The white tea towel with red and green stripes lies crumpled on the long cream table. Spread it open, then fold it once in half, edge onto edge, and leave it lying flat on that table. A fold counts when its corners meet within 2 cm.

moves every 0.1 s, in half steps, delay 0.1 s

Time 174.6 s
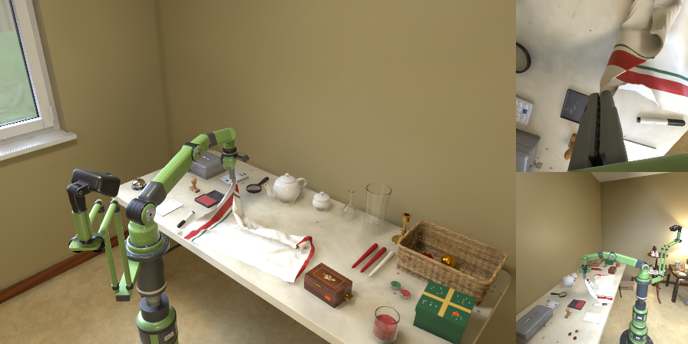C527 R471752709508599513489513401001

R549588583537486477500
R542590577537488477500
R538590570537490477500
R533590564535490476500
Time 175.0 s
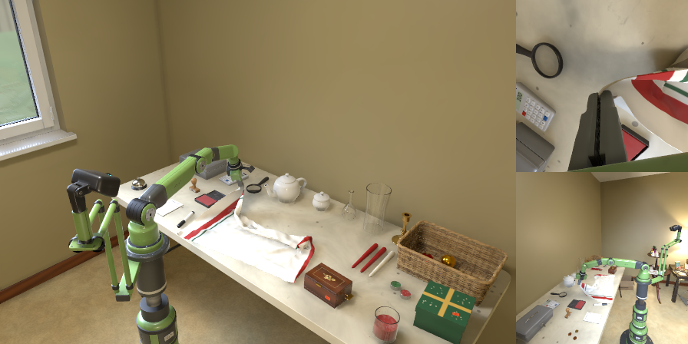C527 R480769724520591536502537407001

R530588559535492476500
R519560540525494484500
hold
R504500507
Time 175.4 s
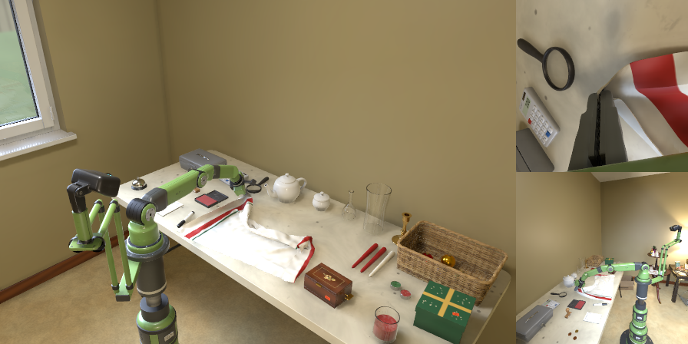C527 R484784733529580553512552416001

R501500502502500499500
hold
hold
hold
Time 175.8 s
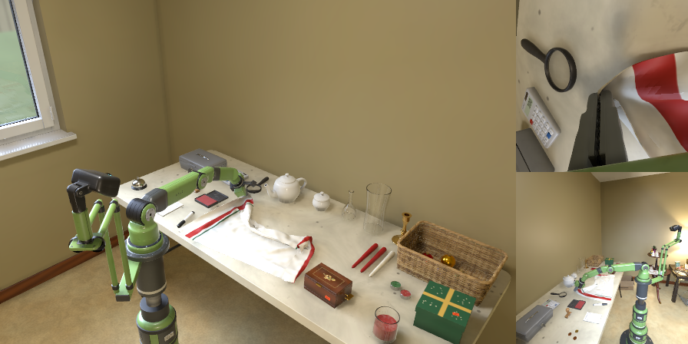C527 R484784734529579554512553416001

R500498500
R500500500
R500512506508504500500
R501528513516508500500
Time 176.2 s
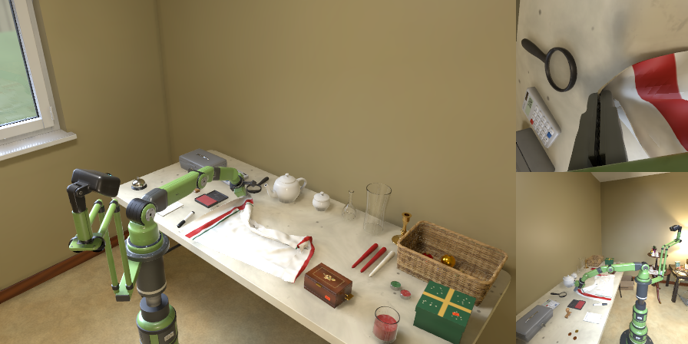C527 R484784734529579554512553416001

R498536516520510501500
R498534516520510501515
R499520512515508500500
hold
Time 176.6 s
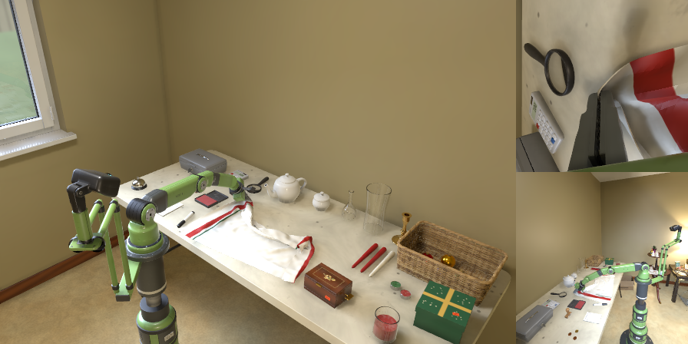C527 R484790737533571562506564423008

hold
R499502498
R495476488495500503500
R490442477493500504500
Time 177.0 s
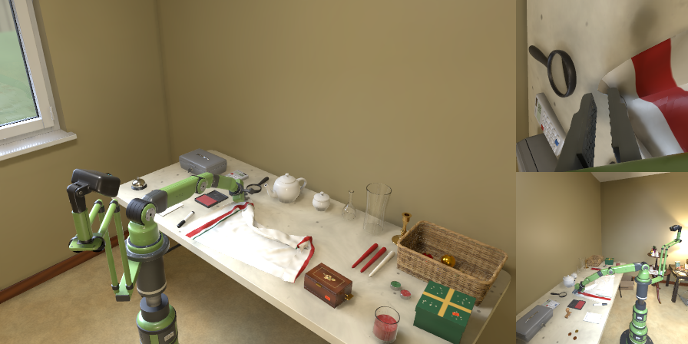C527 R484790737534570563506565424016

R492416461488498507534
R494416436479498509500
R502424414472496511500
R508438397465494514500
